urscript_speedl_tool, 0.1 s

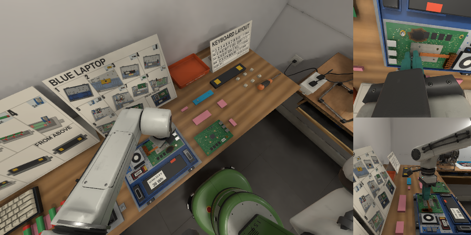R -51 528 110, 0 100 0, -61 0 -79, 7. Base. Head -35 68. Camera 569, 0 93 38, 100 0 0

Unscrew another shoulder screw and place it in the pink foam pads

speedl(in_tool([-0.004, -0.011, 0.000, -0.01, 0.00, -1.83]), a=5)
rq_move(254)
set_base([0.000, 0.000, 0.00])
set_head([0.00, 0.00])
